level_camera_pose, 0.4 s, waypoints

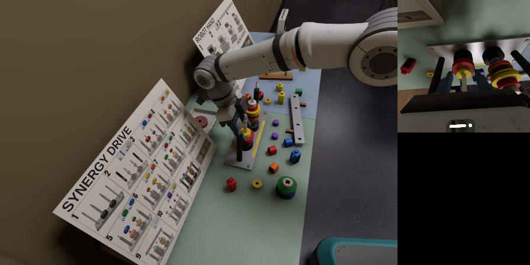R 76 555 504, 41 90 -16, 38 0 93, 52. Camera 638, -9 73 67, 99 12 0
R519639376541590484538500593052

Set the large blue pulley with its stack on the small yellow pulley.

R519621376540590484538500593052
